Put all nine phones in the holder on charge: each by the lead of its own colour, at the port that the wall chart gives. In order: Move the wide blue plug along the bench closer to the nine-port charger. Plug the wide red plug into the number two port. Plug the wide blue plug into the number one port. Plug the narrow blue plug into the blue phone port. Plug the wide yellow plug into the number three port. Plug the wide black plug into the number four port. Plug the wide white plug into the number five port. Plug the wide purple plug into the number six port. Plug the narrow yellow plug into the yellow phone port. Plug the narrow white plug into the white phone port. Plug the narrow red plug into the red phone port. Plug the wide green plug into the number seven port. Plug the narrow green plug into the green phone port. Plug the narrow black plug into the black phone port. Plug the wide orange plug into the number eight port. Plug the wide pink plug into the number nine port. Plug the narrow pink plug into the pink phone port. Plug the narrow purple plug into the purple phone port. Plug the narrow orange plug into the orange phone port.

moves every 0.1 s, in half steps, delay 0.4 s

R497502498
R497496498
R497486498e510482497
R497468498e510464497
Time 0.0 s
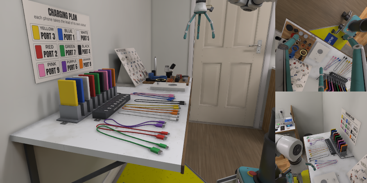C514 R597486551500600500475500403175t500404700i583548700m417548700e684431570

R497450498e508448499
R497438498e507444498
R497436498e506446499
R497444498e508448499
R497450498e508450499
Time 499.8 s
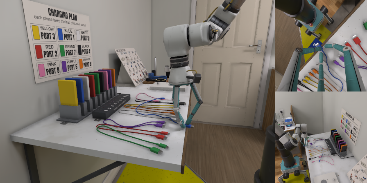C514 R542564396515599500402514512018t500496698i520510699m483510700e590480466

Rt500501500
R502502501t500507498
R500502503499508502500t500508497
R498502506499514502500t500511496
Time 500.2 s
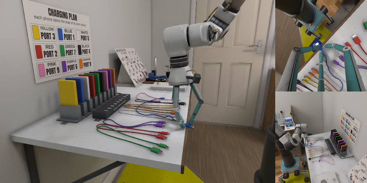C514 R542565396515599500402514512028t500481702i520510699m483510700e590480466

R496502509496520502500t500512496
R494502508496522502500t500511497
R495502506497524500500t500501500
R498500506499524502500t500491504m499501500
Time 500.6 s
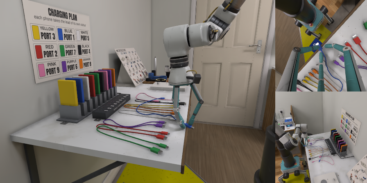C514 R542565396514599500402514514024t500487700i520510699m483510700e591480466

R497502508500524500500t500488504
R498502509500522500500t500488504i500501500
R498504506500516500500t500488503
hold
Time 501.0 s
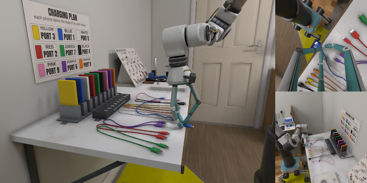C514 R541565397514599496405514527017t500496697i520510699m483510700e594480466

Rt500496501
Rt500503499
Rt500512497
Rt500513496
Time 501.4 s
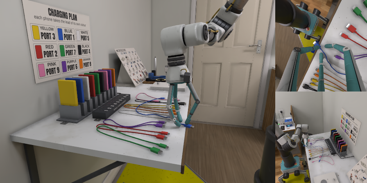C514 R540564398513599495409514539028t500482701i520511699m482511700e595481467

R503504502t500512496
R502504501498494496500t500507498
R500504500496486489500t500499501
R494504498494480481500t500493503
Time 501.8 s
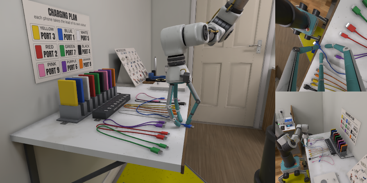C514 R540564397513599495409514539022t500492698i520511699m482511700e595481467

R492504497492476477500t500492503m499500500
R495504496493478480500t500490503
R498504499t500489503
Rt500491502
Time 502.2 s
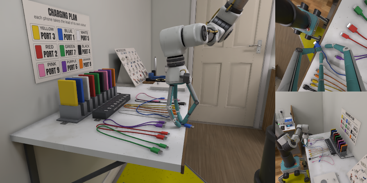C514 R540565397519598494408520533020t500495698i520511699m482511700e592480466

Rt500500499m500501500
Rt500506499i500500501m501502501
Rt500507499
Rt500504499i495498501m506499501
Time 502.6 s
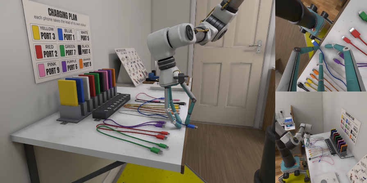C514 R539565397528596493407529523028t500483701i519511699m481510699e587480464

Ri494499501m506500501
Ri494499502m506500502
Ri494499501m506499501
Ri492498500m507497500
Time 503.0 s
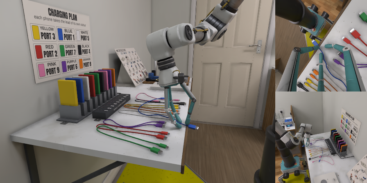C514 R539565397528596493407529523024t500488700i519510700m481510700e587480464

Ri490495497m510495497
hold
Ri503500499m498500499
hold
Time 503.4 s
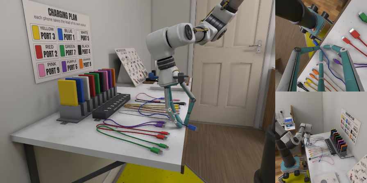C514 R539565397528596493407529523011t500489699i510507701m490507701e587480464

Ri502501500
hold
hold
hold
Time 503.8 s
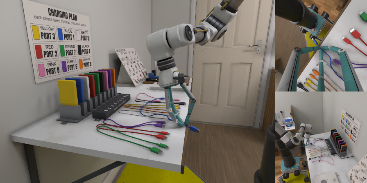C514 R540565397528596493407529523008t500489699i509505699m492505699e587480463

R502492501
R504484501500498500500
R506478499499486502500
R508482496496474505500
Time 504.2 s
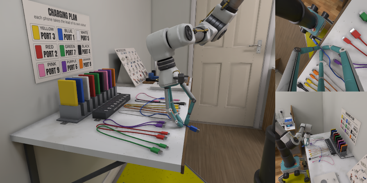C514 R540565397528596493407529523009t500489699i510505700m491506699e587480463

R510488493497462508500
R513494492496458509500
R514498491496454509500
R513500492494454511500
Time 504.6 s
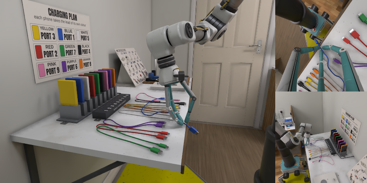C514 R540562397528596494406528519009t500489699i510505700m491506699e586479464

R513500492494454511500e488488506
R513500492496456509500
R513500492496456509500
R513500492496456509500
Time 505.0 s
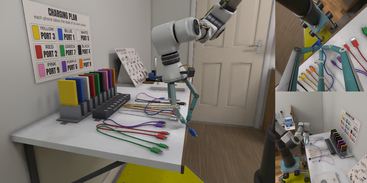C514 R541561395524597498403523494009t500489699i510505700m491506699e585478465

R513502492496454509500
R515502494496454509500
R515502494494456511500
R513500492494456511500
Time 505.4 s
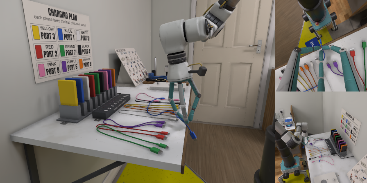C514 R543561394517599501408517465009t500489699i510505700m491506699e585476467

R515500494494456511500
R513500492496454509500
R512500494496454509500
R514502495496454509500
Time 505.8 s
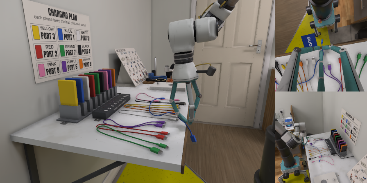C514 R544561393512599502418511443009t500489699i510505700m491506699e585475469

R515502494496456509500
R514502495496458509500e495484514
R511502496497470508500
hold
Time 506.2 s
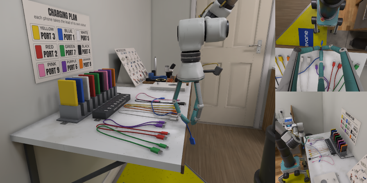C514 R546561391505600502436505423009t500489699i510505700m491506699e585473471

R503502500
hold
hold
hold
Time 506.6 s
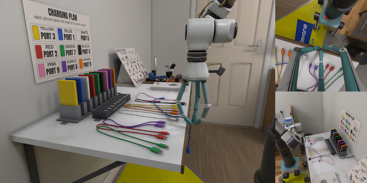C514 R547561390500600500455500411009t500489699i510505700m491506699e585471472

Rt500494500i496498500m504498500
hold
Rt500493500m503498500
Rt500492500
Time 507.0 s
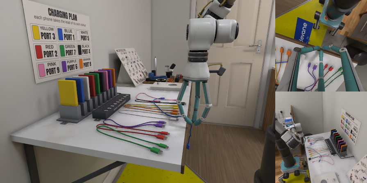C514 R547561390500600500456500410009t500489699i510505700m491506699e585471472

Rt500492500
Rt500494500
hold
hold
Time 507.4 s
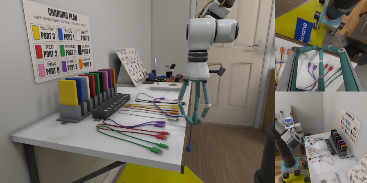C514 R547561390500600500456500410009t500481699i506504700m494504699e585471472

hold
hold
hold
hold
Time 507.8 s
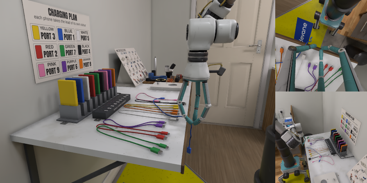C514 R547561390500600500455500410014t500474699i506504700m494504700e585471472

hold
hold
hold
hold
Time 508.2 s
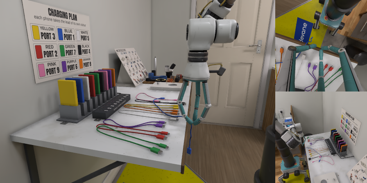C514 R547561390500600500455500410014t500474699i506504700m494504700e585471472

hold
R498496523500506500500
R494494545500512500500
R492492561500516500500
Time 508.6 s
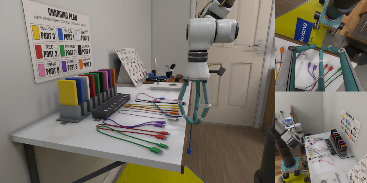C514 R547561390500600500455500410014t500474699i506504700m494504700e585471472

R492494561500514500500
R491498556
R493502550500504500500
R492504547
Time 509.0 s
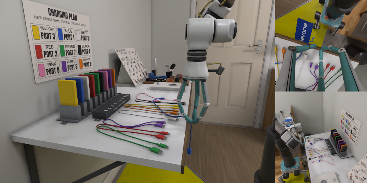C514 R546560394500600500452500412014t500474699i506504700m494504700e587469476

R493504542
R494504531
hold
R501502506
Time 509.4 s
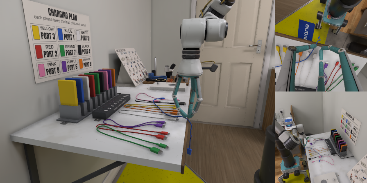C514 R545560404500600500447500415014t500474699i506504700m494504700e591465481

hold
hold
Rt500506500
hold
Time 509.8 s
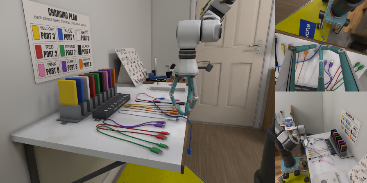C514 R543560409500600500447500415014t500474699i506504700m494504700e592463483

Rt500505500
hold
hold
hold
hold
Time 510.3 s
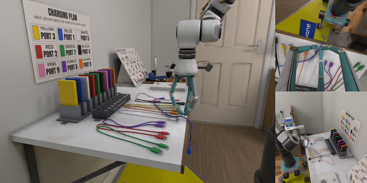C514 R543560409500600500447500415009t500480699i506504700m494504700e592463483

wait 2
R503512500
R503520500
R503526500
R503522500
R503520500
R502516501
R502512501
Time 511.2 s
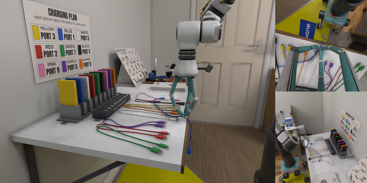C514 R544562409500600500447500415009t500480699i506504700m494504700e592464482

hold
hold
hold
Rt500503500i497498500m502499500
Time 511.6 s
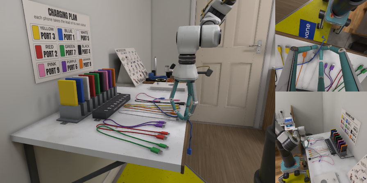C514 R544565408500600500447500415009t500480699i506504700m494504700e592465481

Rt500505500i496498500m504498500
Rt500505500
Rt500505500i494497499m506497499
Rt500505500m506497499
Rt500505500m506497499
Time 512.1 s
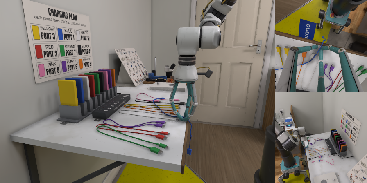C514 R544565408500600500447500415007t500482699i505503700m494503700e592465481

Rt500505500
Rt500506500
Rt500507499
Rt500504499
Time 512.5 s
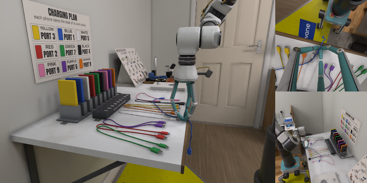C514 R544565408500600500447500415001t500488700i504501701m496501701e592465481

Rt500508497i489494495m511494495
Rt500514494i481489491m519489491
Rt500519492i475485487m525485487
R502498501
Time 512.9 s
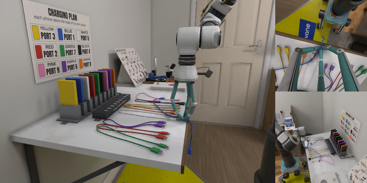C514 R544565408500600500447500415000t500491701i504503701m496502701e592465481

R502488501
R502476501
R504464501e492482511
R506452502
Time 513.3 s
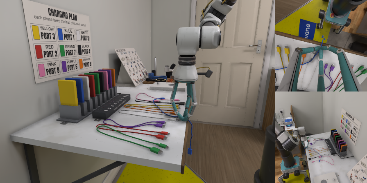C514 R544565408500600500447500415000t500493699i504502701m497501701e592465481

R509434504
R512418507
R514408508
R515404506
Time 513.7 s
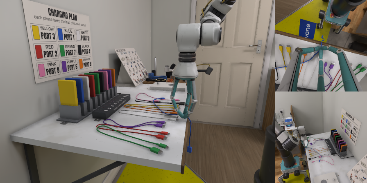C514 R544560408500600500447500415000t500493699i504502701m497501701e592463483

R514406508
R514406508
R512410507
R510416503e508500506
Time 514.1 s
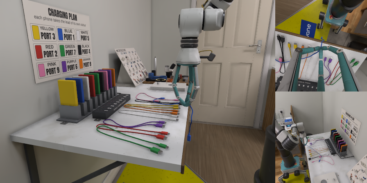C514 R546544409500600500447500415000t500493699i504502701m497501701e593458487

R501434496499498502500e536566469
R498456496e566626432
R501476506501500498500e580644410
R503484512e566618412
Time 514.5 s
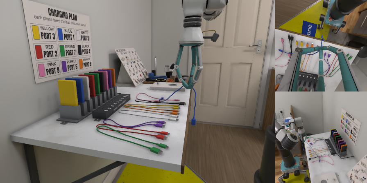C514 R547528410499600500447500415000t500493699i504501701m497501701e593453491

R502486514e543584425
R498488509503502500500e520552447
Re504528471
R500498503
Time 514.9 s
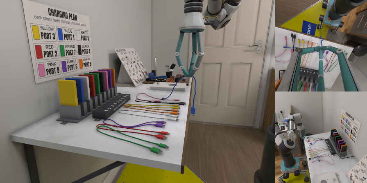C514 R547522410500600499448499415000t500493699i504501701m497501701e605473479

hold
hold
hold
hold
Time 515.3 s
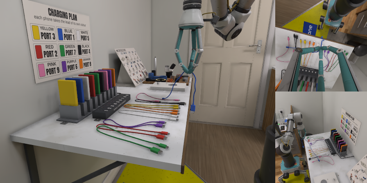C514 R546520411500600500447500415000t500493699i504502701m497501701e608480472

R482500504e476488509
R461500506e454474518
R443500510e439464525
R440502510e438460526
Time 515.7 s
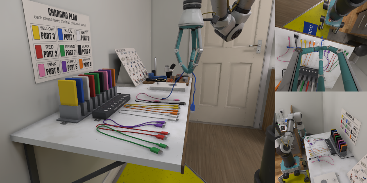C514 R546520411500600500447500415000t500493699i504501701m497501701e608480472

R440500510e440460523
R443498510e442458521
R441498508499500502500e444456518
R441500508e447456518
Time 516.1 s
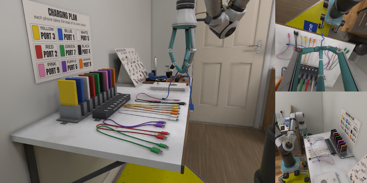C514 R538520412500600501447501415000t500493699i504501701m497501701e600475475

R448502506e451456516
R455502506e455460514
R460502507e462470507
R461502506
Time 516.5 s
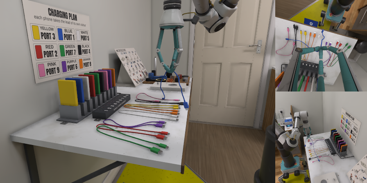C514 R528519414500600500447501415000t500493699i504501701m497501701e590467479

R461502506
R459502504
R461502506499500502500
R461502506
